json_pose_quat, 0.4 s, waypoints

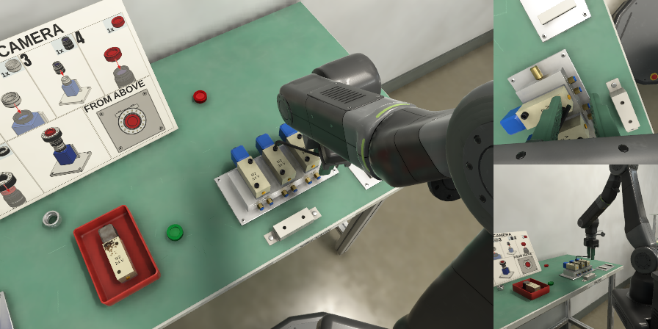R 419 192 923, 2 0 -100, -92 -40 -2, 33. Base. Camera 25 233 1594, 46 12 -88, 25 -97 -1
{"arm": {"position": [0.419, 0.192, 0.923], "rotation": [0.005, -0.835, 0.550, -0.009], "gripper": 0.033}, "base": [0.000, 0.000, 0.000]}

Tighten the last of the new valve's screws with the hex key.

{"arm": {"position": [0.457, 0.185, 0.932], "rotation": [0.000, -0.939, 0.343, -0.001], "gripper": 0.032}, "base": [0.000, 0.000, 0.001]}
